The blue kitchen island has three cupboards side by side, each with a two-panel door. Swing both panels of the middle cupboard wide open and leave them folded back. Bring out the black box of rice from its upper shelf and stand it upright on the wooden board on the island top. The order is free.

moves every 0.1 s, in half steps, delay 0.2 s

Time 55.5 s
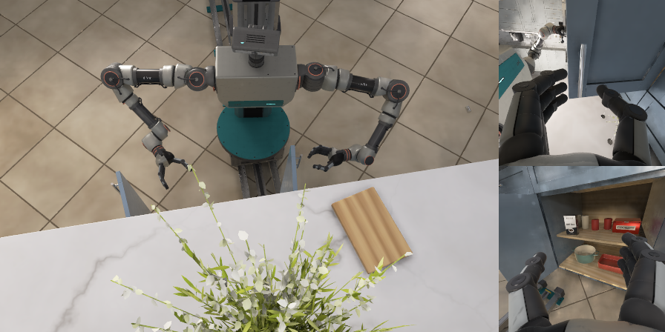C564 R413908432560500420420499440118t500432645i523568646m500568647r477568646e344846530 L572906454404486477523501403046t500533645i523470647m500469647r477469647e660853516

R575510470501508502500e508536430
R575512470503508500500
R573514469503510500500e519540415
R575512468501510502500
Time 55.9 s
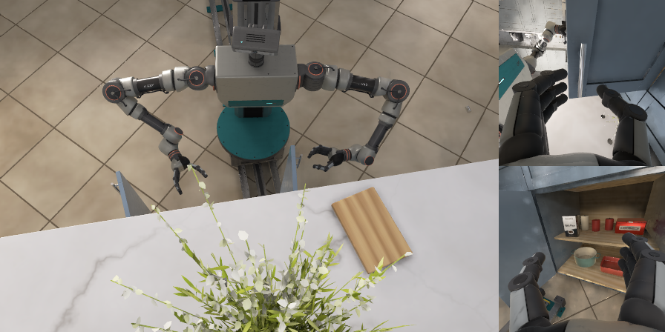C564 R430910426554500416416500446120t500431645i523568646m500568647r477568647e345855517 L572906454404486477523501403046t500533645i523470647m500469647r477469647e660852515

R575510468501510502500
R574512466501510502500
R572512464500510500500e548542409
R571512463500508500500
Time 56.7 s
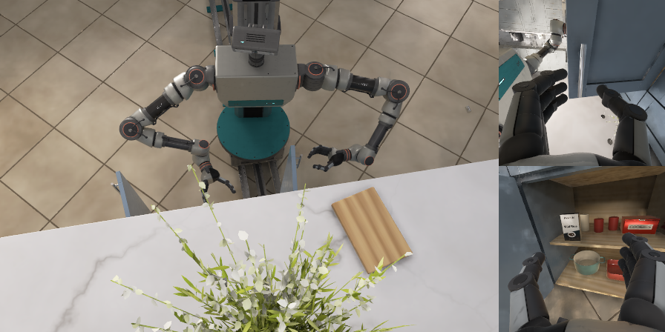C564 R462915410542500409409500458120t500430645i523568646m500568647r477568647e362874479 L572906454404486477523501403046t500533645i523470647m500469647r477469647e660852515

R567512456502508499500
R567512453500508500500
R566510451500506500500
R565508450500506500500e574516455
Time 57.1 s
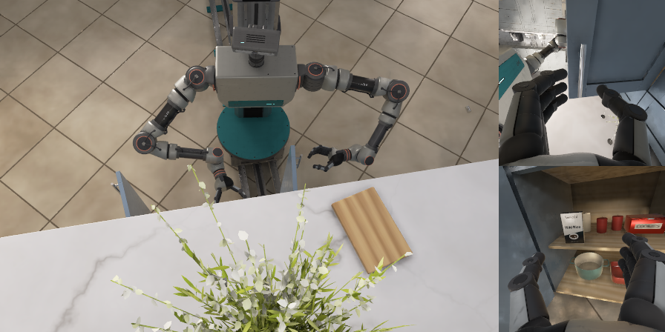C564 R477918401537500407407500463120t500430645i523568646m500568647r477568647e377881464 L572906454404486477523501403046t500533645i523470646m500469647r477469647e660852516

R564510448501506502500
R560508444501506502500
R551508440
R545506438500504500500e558502472
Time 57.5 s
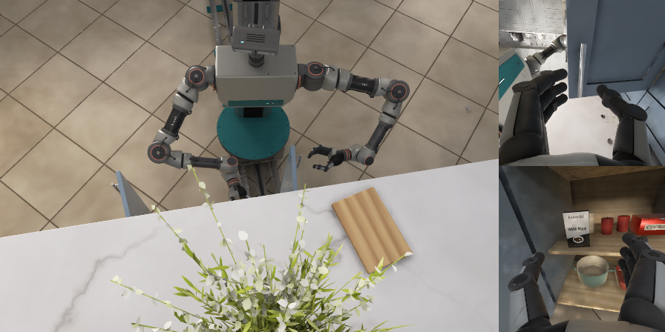C564 R491920389532500405405499468120t500430645i523568646m500568647r477568647e393885455 L572906454404486477523501403046t500533645i523470647m500469647r477469647e660852515

R539504435
R535504430502502499500
R531504429503502500500e551494480
R527504433501502502500
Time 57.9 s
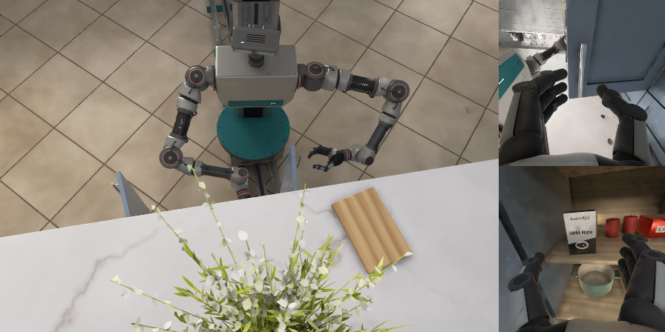C564 R501921375530500405405500470120t500430645i523568646m500568647r477568647e407887449 L572906454404486477523501403046t500533645i523470646m500469647r477469647e660852515

R523504438
R517502446e539492487
R512500453
R507500465
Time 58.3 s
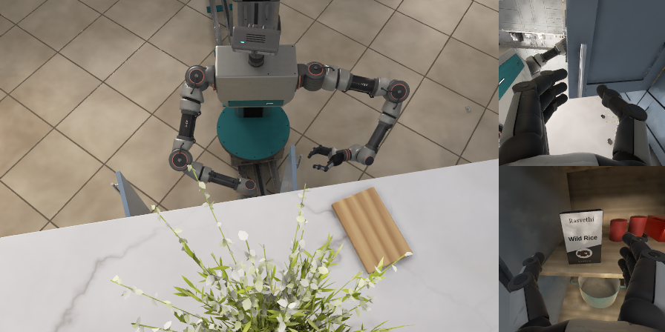C564 R507922362528500404404500472120t500430645i523568646m500568647r477568647e418887445 L572906454404486477523501403046t500533645i523470647m500469647r477469647e660852515

R503502476
R500500487500502500500
hold
hold
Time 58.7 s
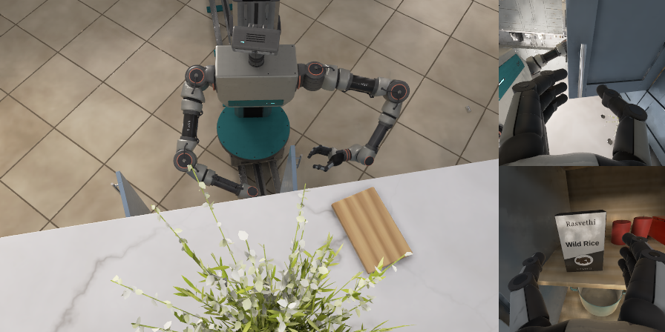C564 R509922353528500404404500472120t500430645i523568646m500568647r477568647e423886444 L572906454404486477523501403046t500533645i523470647m500469647r477469647e660852515

hold
R502500490
R506500482
R506500476
R505502472
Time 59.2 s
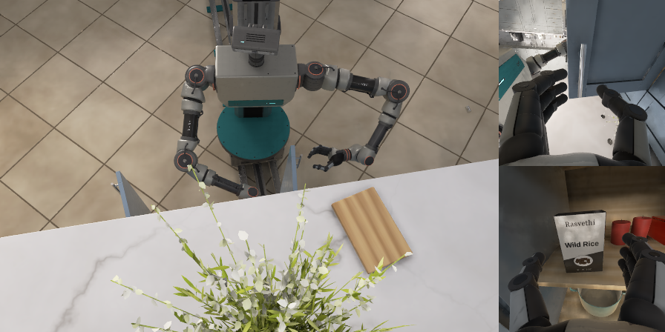C564 R509922352528500404404500472120t500430645i523568646m500568647r477568647e425886443 L572906454404486477523501403046t500533645i523470647m500469647r477469647e660852515

R508502469e526492491
R510500465
R508500464
R508500467
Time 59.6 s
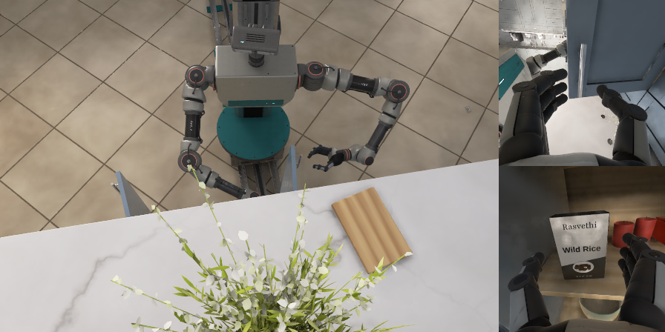C564 R510922347528500404404500472120t500430645i523568646m500568647r477568647e430885442 L572906454404486477523501403046t500533645i523470647m500469647r477469647e660852515

R508502469
R507500471
R508500475
R504500480
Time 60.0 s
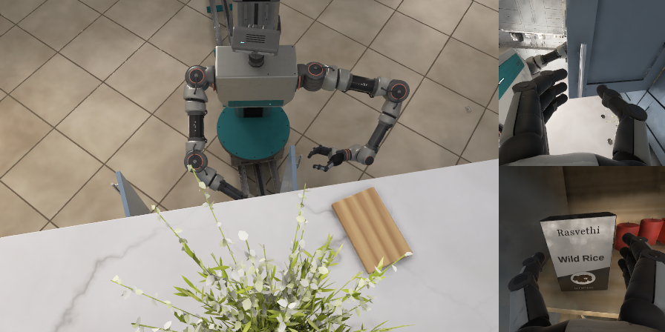C564 R513923339528500404404500472120t500430645i523568646m500568647r477568647e437885442 L572906454404486477523501403046t500533645i523470647m500469647r477469647e660852516

R502500490
hold
hold
Rt500503500i500496500m500497500r500498500
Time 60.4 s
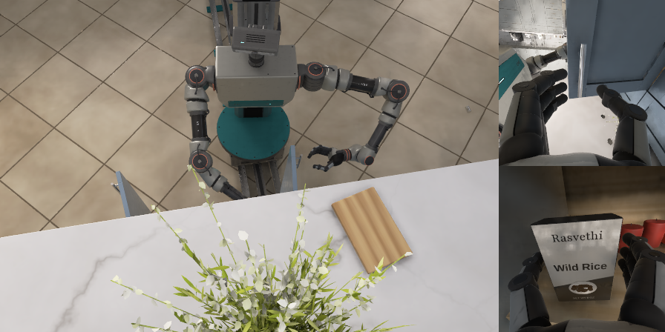C564 R514923335528500404404500472120t500430645i523568646m500568647r477568647e441884442 L572906454404486477523501403046t500533645i523470647m500469647r477469647e660852516

Rt500505500i500494500m500495500r500496500
Ri500494500m500495500r500496500
Rt500503500i500494500m500495500r500496500
Rt500502500i500494500m500495500r500496500
Rt500502500i500494500m500495500r500496500
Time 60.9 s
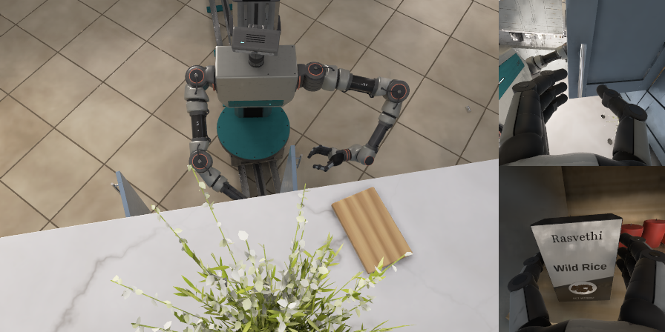C564 R514922335528500404404500472111t500435645i523562646m500563647r477565647e441884442 L572906454404486477523501403046t500533645i523470647m500469647r477469647e660852516

Rt500503499i500494500m500495500r500496499
Rt500503499i500494500m500495500r500496499
Rt500504500i500494500m500495500r500496500
Rt500504500i500499500m500495500r500494500
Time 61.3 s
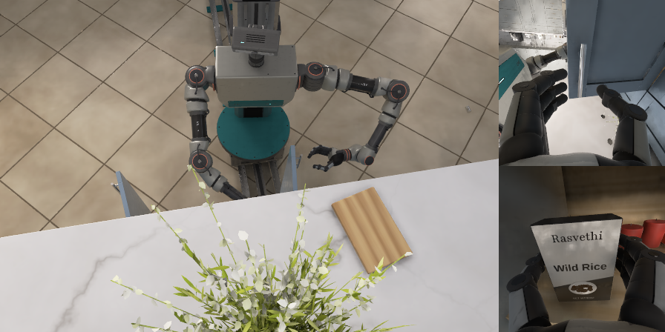C564 R514922335528500404404500472104t500437645i523556646m500558647r477560647e441884442 L572906454404486477523501403046t500533645i523470646m500469647r477469647e660852516

Rt500499500m500495500r500494500
Rm500499500r500495500
Rt500504500i500497500m500499500r500499500
Rt500511502i500495501m500496501r500497501
Rt500516502i500492501m500493501r500495501
Rt500517502i500491501m500491501r500492501
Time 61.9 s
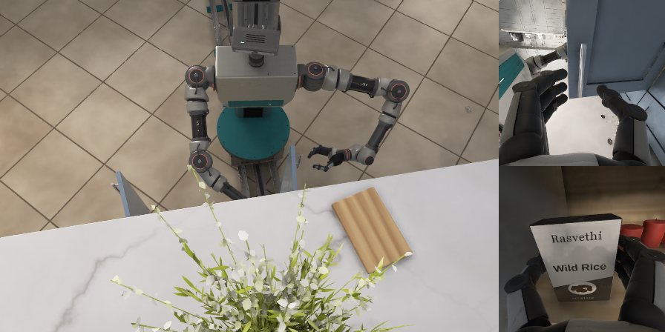C564 R514922335528500404404500472098t500438644i523554646m500554646r477554646e441884442 L572906454404486477523501403046t500533645i523470646m500469647r477469647e660852516

Rt500516501i500490500m500490500r500491500
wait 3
R500494500
R500488500
R500480503
R497478508
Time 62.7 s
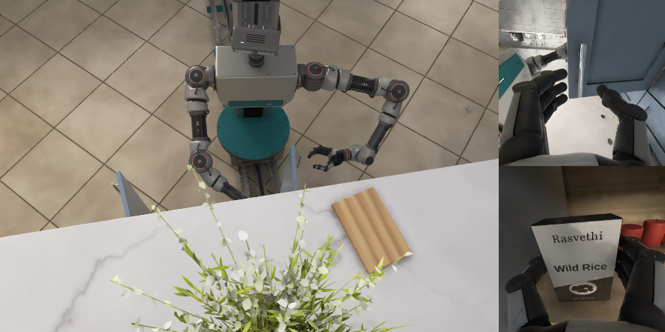C564 R514922335528500404404500472094t500441645i523553646m500553646r477553646e441884442 L572906454404486477523501403046t500533645i523470647m500469647r477469647e660852516

R495480515e476484494
R494486524
R489490536
R485492550
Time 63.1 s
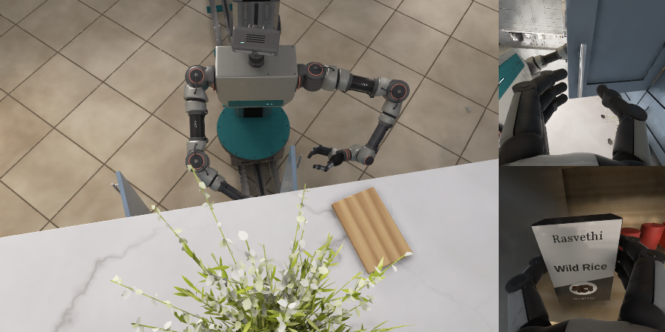C564 R513918337528501404404500472094t500441645i523553646m500553646r477553646e437882441 L572906454404486477523501403046t500533645i523470646m500469647r477469647e660852516

R482492562500500500500
R480494569e444500508
R480496572
R482496574
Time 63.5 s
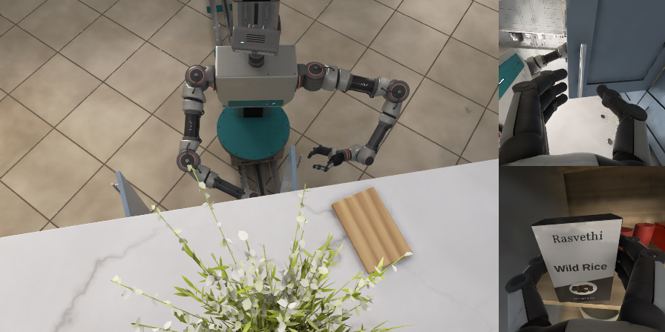C564 R510917347528501404404500472094t500441645i523553646m500553646r477553646e426882441 L572906454404486477523501403046t500533645i523470646m500469647r477469647e660852515

R482496574e455506512
R480496572
R480496572
R480496572e462504517
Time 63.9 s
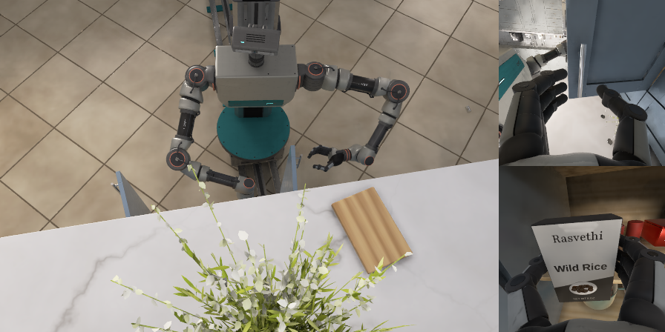C564 R505916364528501404404500472094t500441645i523553646m500553646r477553646e415883444 L572906454404486477523501403046t500533645i523470647m500469647r477469647e660852515

R480494572
R482494571
R483496567500498500500e470508515
R485494560
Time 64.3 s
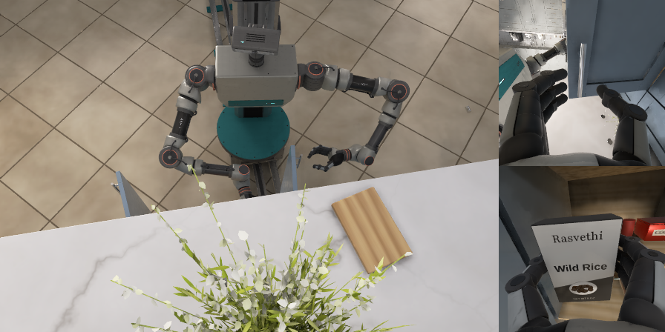C564 R501915378528501404404500472094t500441645i523553646m500553646r477553646e406884448 L572906454404486477523501403046t500533645i523470647m500469647r477469647e660852515

R488494550
R488494542
R492496531e491502505
R495498522
